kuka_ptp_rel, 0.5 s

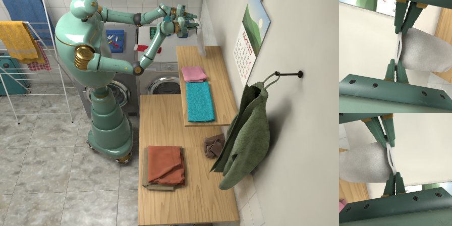R joints 71 2 -31 77 27 -66 -49, 699 -42 1526, 96 26 -9, 8 4 100, 5. L joints 74 7 -39 77 29 -66 -41, 699 47 1524, 96 -25 -9, -9 5 -100, 6. Torso joints 557. Base. Camera 432 -1412 2450, 6 60 -80, 100 -5 3

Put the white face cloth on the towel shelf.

R: PTP_REL {A1 8.29, A2 -2.84, A3 -2.49, A4 -22.34, A5 -0.93, A6 16.56, A7 -6.65}
R: GRIP(0.0)
L: PTP_REL {A1 7.33, A2 -4.24, A3 -2.57, A4 -22.41, A5 -0.70, A6 16.72, A7 -8.01}
L: GRIP(7.1)
